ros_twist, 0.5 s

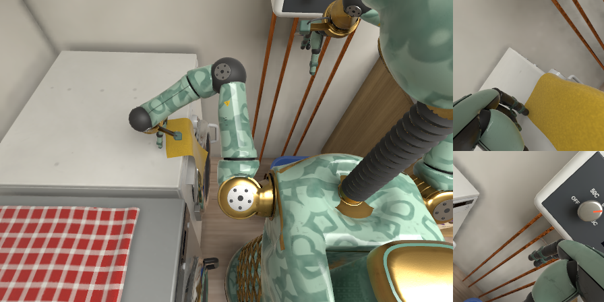R 395 17 1092, 0 0 -100, 100 0 0, 81, tips 13 -10 103, 18 89 104, 3 90 105. L 335 405 862, 1 10 -99, -100 1 -1, 53, tips 12 7 103, 13 -81 106, 5 -37 62. Camera -115 217 1439, 56 -1 -83, 1 -100 2

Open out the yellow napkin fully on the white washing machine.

right_twist: {linear: {x: 0.000, y: 0.000, z: 0.000}, angular: {x: 0.00, y: 0.00, z: 0.00}}
right_gripper: {position: 0.081}
right_thumb: {thumb_x: 0.000, thumb_y: 0.000, thumb_z: 0.000}
right_index: {index_x: 0.000, index_y: 0.000, index_z: 0.000}
right_middle: {middle_x: 0.000, middle_y: 0.000, middle_z: 0.000}
left_twist: {linear: {x: 0.000, y: 0.034, z: 0.001}, angular: {x: 0.12, y: 0.00, z: -0.01}}
left_gripper: {position: 0.055}
left_thumb: {thumb_x: 0.002, thumb_y: 0.004, thumb_z: -0.001}
left_index: {index_x: 0.000, index_y: 0.000, index_z: 0.000}
left_middle: {middle_x: 0.000, middle_y: 0.000, middle_z: 0.000}
